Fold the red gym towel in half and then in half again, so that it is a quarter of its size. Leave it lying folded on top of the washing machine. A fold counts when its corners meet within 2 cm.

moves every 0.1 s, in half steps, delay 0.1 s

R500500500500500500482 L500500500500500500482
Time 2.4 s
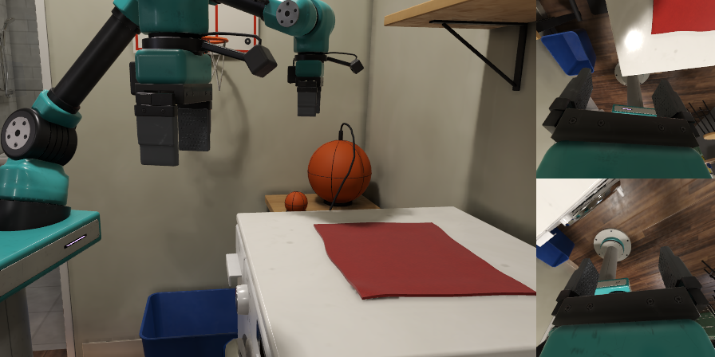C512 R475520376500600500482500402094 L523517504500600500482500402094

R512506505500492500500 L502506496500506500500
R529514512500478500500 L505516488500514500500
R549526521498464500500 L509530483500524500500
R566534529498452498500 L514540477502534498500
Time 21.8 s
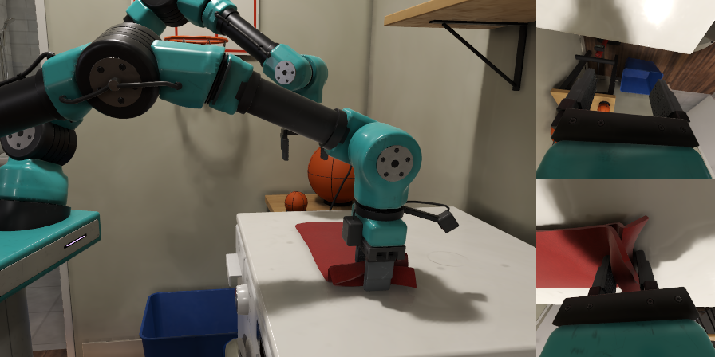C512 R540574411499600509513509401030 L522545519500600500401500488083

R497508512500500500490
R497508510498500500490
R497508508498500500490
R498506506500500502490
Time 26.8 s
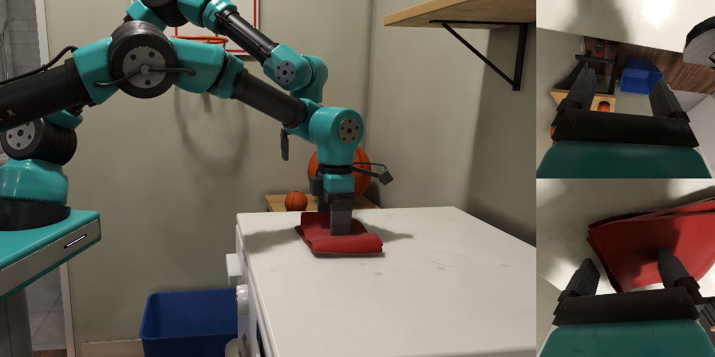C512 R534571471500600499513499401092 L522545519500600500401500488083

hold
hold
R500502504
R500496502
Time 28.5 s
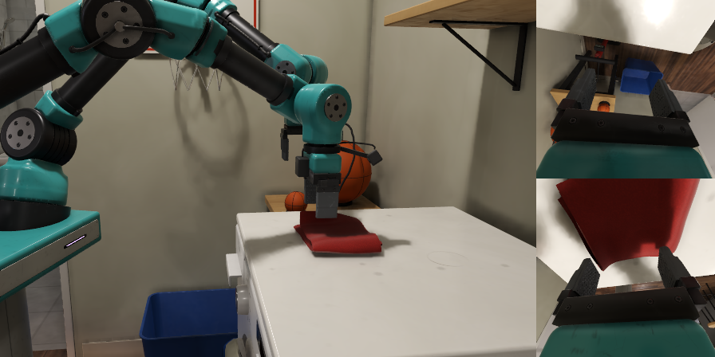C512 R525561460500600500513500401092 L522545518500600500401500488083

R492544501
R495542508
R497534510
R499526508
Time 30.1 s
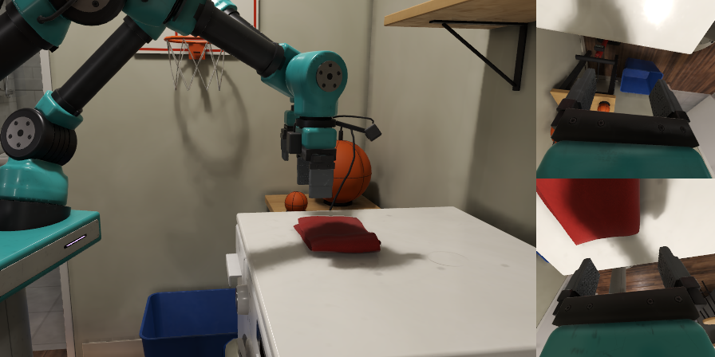C512 R521546445500600500513500401092 L522545519500600500401500488083

R499494486
R500498494
hold
hold
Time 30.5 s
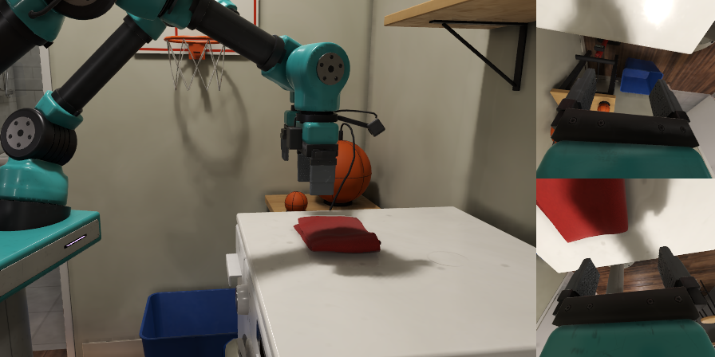C512 R521544441500600500513500401092 L522545519500600500401500488083

hold
hold
hold
hold
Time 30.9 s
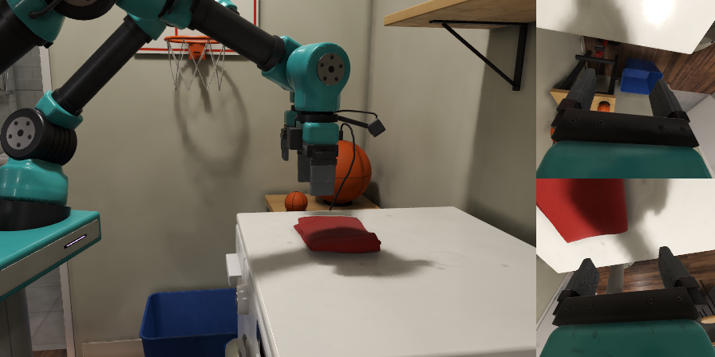C512 R521544440500600500513500401092 L522545519500600500401500488083

hold
hold
hold
hold
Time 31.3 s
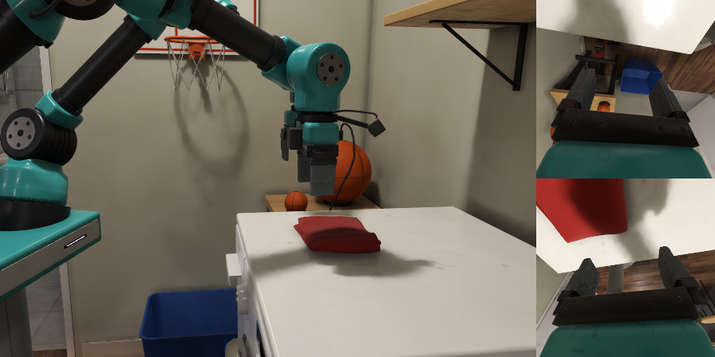C512 R521544440500600500513500401092 L522545519500600500401500488083

done
